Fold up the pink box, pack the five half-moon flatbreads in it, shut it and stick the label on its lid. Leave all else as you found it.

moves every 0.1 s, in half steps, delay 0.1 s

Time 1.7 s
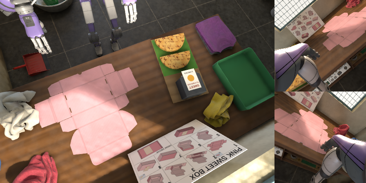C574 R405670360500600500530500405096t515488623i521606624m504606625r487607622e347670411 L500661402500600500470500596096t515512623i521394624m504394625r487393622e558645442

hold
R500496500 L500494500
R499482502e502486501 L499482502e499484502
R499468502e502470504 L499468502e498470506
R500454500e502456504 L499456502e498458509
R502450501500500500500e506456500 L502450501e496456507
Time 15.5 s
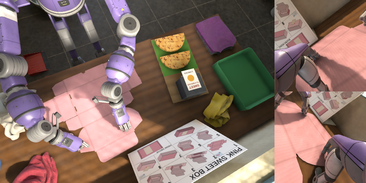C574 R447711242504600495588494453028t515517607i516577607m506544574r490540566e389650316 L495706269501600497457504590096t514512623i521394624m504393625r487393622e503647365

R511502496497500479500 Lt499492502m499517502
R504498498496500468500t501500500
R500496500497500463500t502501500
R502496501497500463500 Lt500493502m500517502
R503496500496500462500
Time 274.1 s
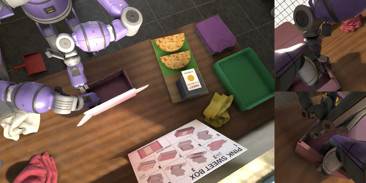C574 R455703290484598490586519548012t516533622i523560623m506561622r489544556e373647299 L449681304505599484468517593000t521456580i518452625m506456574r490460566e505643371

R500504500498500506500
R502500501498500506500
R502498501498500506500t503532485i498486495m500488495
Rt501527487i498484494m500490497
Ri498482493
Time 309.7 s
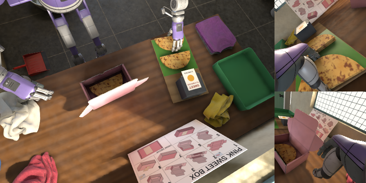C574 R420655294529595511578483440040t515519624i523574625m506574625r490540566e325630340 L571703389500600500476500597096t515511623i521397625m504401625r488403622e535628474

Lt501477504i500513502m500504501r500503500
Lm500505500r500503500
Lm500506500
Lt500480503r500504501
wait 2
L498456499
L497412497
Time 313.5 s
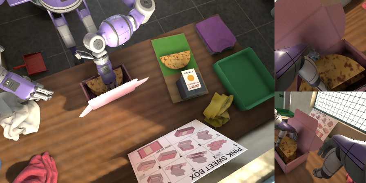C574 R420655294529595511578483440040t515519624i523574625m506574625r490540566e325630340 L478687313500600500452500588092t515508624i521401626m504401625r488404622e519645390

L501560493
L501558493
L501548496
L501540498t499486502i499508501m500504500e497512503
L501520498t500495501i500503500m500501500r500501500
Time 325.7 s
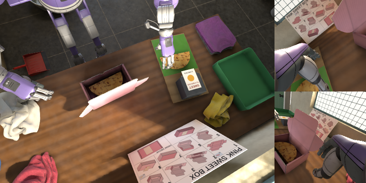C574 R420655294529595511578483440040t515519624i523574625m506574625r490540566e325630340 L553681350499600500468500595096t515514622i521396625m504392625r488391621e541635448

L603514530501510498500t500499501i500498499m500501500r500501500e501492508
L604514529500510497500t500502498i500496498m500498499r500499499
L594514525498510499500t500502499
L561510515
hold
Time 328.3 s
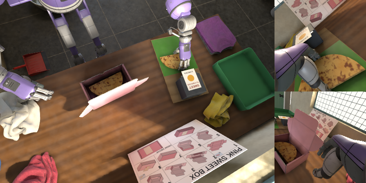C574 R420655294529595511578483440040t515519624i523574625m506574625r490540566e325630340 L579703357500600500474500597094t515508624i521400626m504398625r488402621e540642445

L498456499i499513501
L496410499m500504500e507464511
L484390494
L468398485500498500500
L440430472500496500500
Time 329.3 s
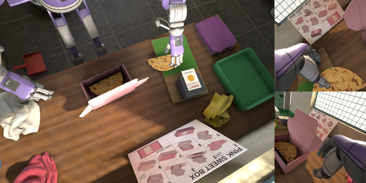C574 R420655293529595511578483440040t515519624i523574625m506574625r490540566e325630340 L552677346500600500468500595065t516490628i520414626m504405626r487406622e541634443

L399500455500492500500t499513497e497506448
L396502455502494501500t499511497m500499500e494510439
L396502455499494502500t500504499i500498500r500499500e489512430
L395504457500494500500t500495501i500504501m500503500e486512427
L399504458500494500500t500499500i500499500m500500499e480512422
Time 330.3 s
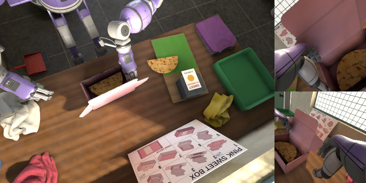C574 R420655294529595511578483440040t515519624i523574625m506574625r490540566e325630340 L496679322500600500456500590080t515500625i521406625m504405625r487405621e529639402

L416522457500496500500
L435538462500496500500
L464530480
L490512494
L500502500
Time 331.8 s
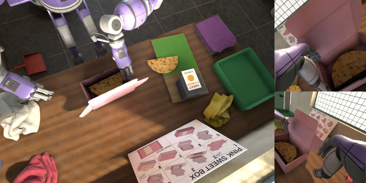C574 R420655293529595511578483440040t515519624i523574625m506574625r490540566e325630340 L499675331500600500453500588091t515506624i521400625m504400625r487400622e536638414

L588504541500506500500t500502500i500497500r500497500e530492591
L592508537500510500500t500502499m500497500r500497500e521494586
L593512530500514500500t501503499i500498500r500497500e515492578
L593514524500516500500m500498500
L595514524500516500500t500503499i500498499m500497500r500498500
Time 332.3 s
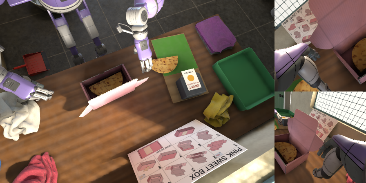C574 R420655294529595511578483440040t515519624i523574625m506574625r490540566e325630340 L524677341500600500461500592096t515510624i521396625m504396625r487395622e541636436

L595514524500516500500t500501500i500499500m500499500r500499500
L595516524500516500500t500503499i500497499m500497499r500497499
L590516522500516500500t500501500i500498499m501500500r501500500
L594518523500516500500t500503498i500496498m500496498r500496499
L588518523500514500500m500497499
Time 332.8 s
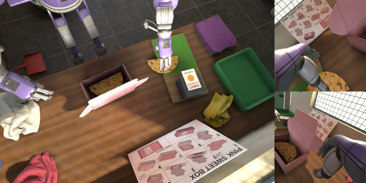C574 R420655294529595511578483440040t515519624i523574625m506574625r490540566e325630340 L549681348500600500476500597096t515513623i521395624m504394625r488393621e541635446

L554510514498508499500
Lt500501500
L500500500t500501500
L500502500501500498500
L500502500t500500499
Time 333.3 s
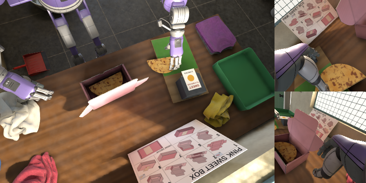C574 R420655293529595511578483440040t515519624i523574625m506574625r490540566e325630340 L559683350500600500481500598096t515515622i521391623m504391624r487390620e541636447

L500506500
L499530502e500500500
L499558502500498500500
L500568500t500500501
L499570502
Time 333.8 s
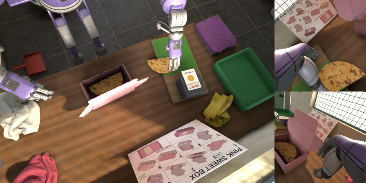C574 R420655294529595511578483440040t515519624i523574625m506574625r490540566e325630340 L559691350500600500480500598096t515515621i521391623m504391624r487390620e541638447

L497552500
L498534499500498500500
L500528500
L500524500
L498514499
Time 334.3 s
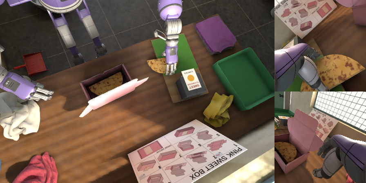C574 R420655293529595511578483440040t515519624i523574625m506574625r490540566e325630340 L559703350500600500479500598096t515515622i521391623m504391624r487390620e540641446

L499508502
hold
Lt500496501i500503501m500502501r500505501
Lt500491503i500508503m500508502r500511501
Lt500488503i500511503m500511502r500513501
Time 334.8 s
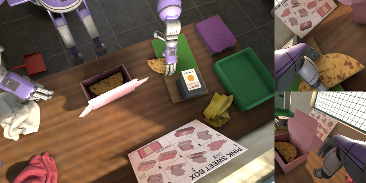C574 R420655294529595511578483440040t515519624i523574625m506574625r490540566e325630340 L559704350501600499479501598096t515513622i521393623m504392624r487392621e540641446

Lt500491502r500506500
Lt500501500m500511501r500505500
Lt500505498i499500500
hold
Lm500507501
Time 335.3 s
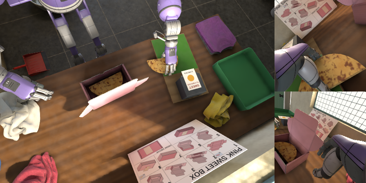C574 R420655293529595511578483440040t515519624i523574625m506574625r490540566e325630340 L559703350501600499479501598096t515512623i521400625m504395624r487404621e540641446

Lm500508501
Lt500502499
hold
hold
L500492503t500502499
L500472503t500501500i500502500m501503501
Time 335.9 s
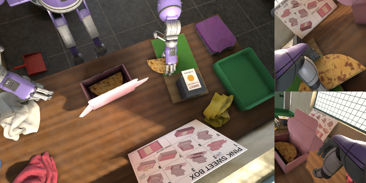C574 R420655293529595511578483440040t515519624i523574625m506574625r490540566e325630340 L559703350500600500479501598096t515515621i521399625m504400625r487404621e540641446

L499438502t500493502i500506501m501501501r500502500
L496412499t500486504i500509502m500502501r500502500
L484408491t501482504i500511502m500505501r500503500
L467416483500496500500t500501501i500501500m500504500r500499500e505470488
L443442472500494500500t500502500i500498498m500503499r500499500e503482481
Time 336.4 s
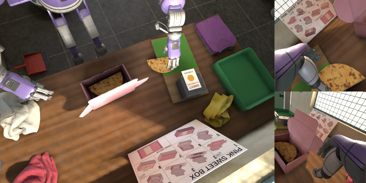C574 R420655294529595511578483440040t515519624i523574625m506574625r490540566e325630340 L555682348500600500478500598080t515502625i521410627m504405626r487407621e541635446

L421470464502492501500t500499499e500500469
L408492460502492501500t500491501i500498500m500499500e500506457
L409500459500492500500t500499500i500499500m500499500e498506453
L409500459500490500500t500499500i500501500m500501500
L408498460500490500500i501500500m500501500
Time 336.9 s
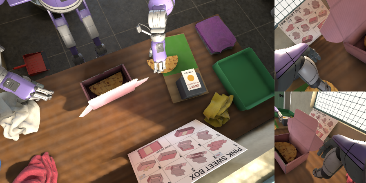C574 R420655294529595511578483440040t515519624i523574625m506574625r490540566e325630340 L532678338500600500470500595081t515502625i521406626m504405625r487405621e541636435

L409498462500492500500
L409498462500492500500i500499500
L410498460500490500500e480504425
L409498456500490500500
L410500457500492500500
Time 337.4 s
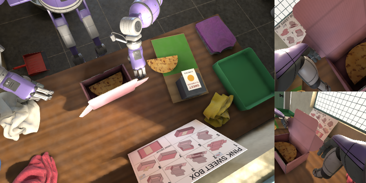C574 R420655294529595511578483440040t515519624i523574625m506574625r490540566e325630340 L507678327500600500461500592080t515501625i521406625m504406625r487405621e536638415

L410502460500492500500
L413502460500492500500e454502418
L415504458500492500500e450500423
L423520458500492500500e446510430
L439534461500492500500
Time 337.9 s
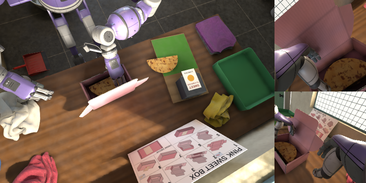C574 R420655293529595511578483440040t515519624i523574625m506574625r490540566e325630340 L483680315500600501454499589080t515501625i521405625m504406625r487405621e523640393

L467526477
L488510492
L500502500
hold
hold
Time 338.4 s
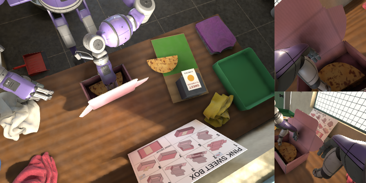C574 R420655294529595511578483440040t515519624i523574625m506574625r490540566e325630340 L479683312500600501452500588080t515501625i521405625m504406625r487405621e519642389

hold
L528478529t500502500i500498500m500498500r500498500
L554458557t500503500i500497500m500496500r500496500
L570464568t500503500i500497500e561480573
L580480569t500503500i500498500m500497500r500497500e560484586
L584490564t500503500i500498500m500498500r500498500e554488594
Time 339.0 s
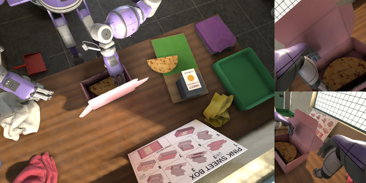C574 R420655294529595511578483440040t515519624i523574625m506574625r490540566e325630340 L491677324500600500452500588086t515504625i521402625m504402625r487402621e531639404

L587494561500502500500t500503500i500497500m500497500r500497500
L589502556500504500500t500502500m500497500r500497500
L590508548502508501500t500502500i500497500m500497500r500497500
L589512537502512501500t500502500m500497500r500498500
L593516533500514500500t500503499i500498499m500497500r500497500
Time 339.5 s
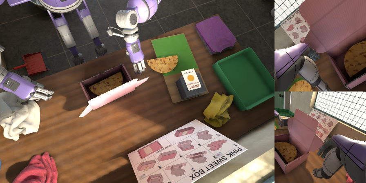C574 R420655294529595511578483440040t515519624i523574625m506574625r490540566e325630340 L515677339500600500457500590095t515508624i521398625m504398625r487398622e540638430

L596518530500516500500e510488574
L602518529500516500500t500502499i500497499m500497500r500497500e505488562
L603516528500516500500e502488549
L601518526500516500500
L595524524498516499500t500503499i500496499m500498499r500498499
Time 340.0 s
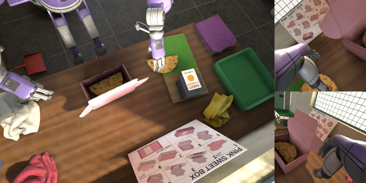C574 R420655294529595511578483440040t515519624i523574625m506574625r490540566e325630340 L542682347499600501471499596096t515511623i521395625m504394625r487394622e541635446

L587536522500514497500t500501500i501500500m500500499r501500500
L559562517501510498500t500504498i500497498m500497498r500496499
L532580509500506500500m500497499r500497499
L510556503t500502499
L502520501
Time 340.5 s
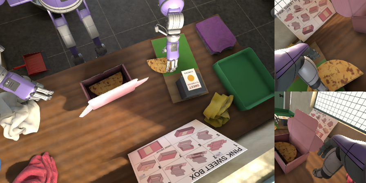C574 R420655293529595511578483440040t515519624i523574625m506574625r490540566e325630340 L558697351499600501480499598096t515515621i521395624m504391624r487390620e541639447

hold
hold
L501512498498500499500
L501524498
L501530498497500500500
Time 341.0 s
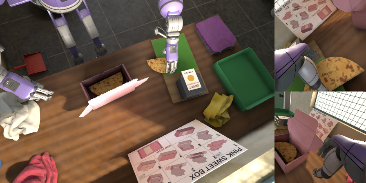C574 R420655293529595511578483440040t515519624i523574625m506574625r490540566e325630340 L558699351500600500480500598096t515515622i521395624m504391624r487390620e540640447

L501526498
L500516500
hold
hold
Lt500497501i500503501m500503501r500503501
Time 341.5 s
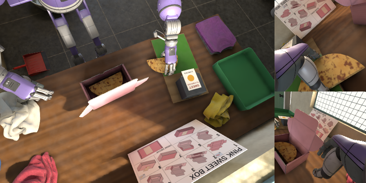C574 R420655294529595511578483440040t515519624i523574625m506574625r490540566e325630340 L558704351500600498480502598096t515515622i521395625m504391624r487390620e540641447

Lt500492503i500509501m500509502r500509501
Lt500489503i500510501m500512502r500512501
Lt500490502i500498500m500511501r500507501
Lt500499500i500499500m500501500r500505500
Lt500495501i500507502m500499500
Lt500490503i500515503m500501501r500502500
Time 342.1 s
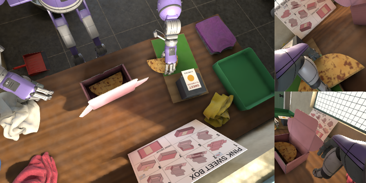C574 R420655294529595511578483440040t515519624i523574625m506574625r490540566e325630340 L558703351500600498480502598096t515509623i521398625m504398625r487402621e540641447

Lt500485503m500503501
Lt500481504i499514501m500507500r500501500
L500502500i499515501r500505500
L500496500
L500486500m500503500r500503501
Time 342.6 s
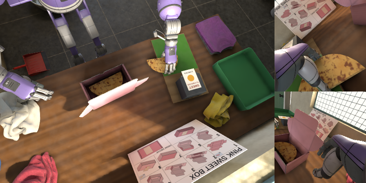C574 R420655294529595511578483440040t515519624i523574625m506574625r490540566e325630340 L558703351500600499480501598093t515509624i521402625m504401625r487404621e540641447

L503480500498500499500
L503472500
L501448498
L497422497e505468504
L484414494500498500500e504468501
